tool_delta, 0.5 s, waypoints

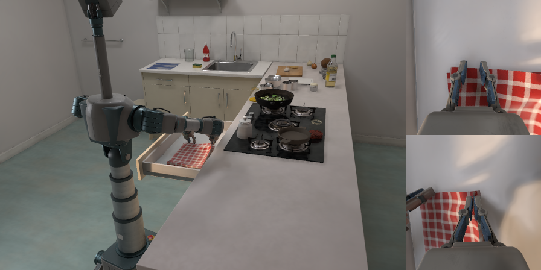R 29 984 2016, -8 82 56, 90 31 -32, 3. L -117 1010 2103, 17 86 48, 94 0 -33, 28. Base. Camera 1792, -2 42 91, 100 4 0

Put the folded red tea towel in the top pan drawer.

R500500500500500500503 L498507504500500500480 B500500500
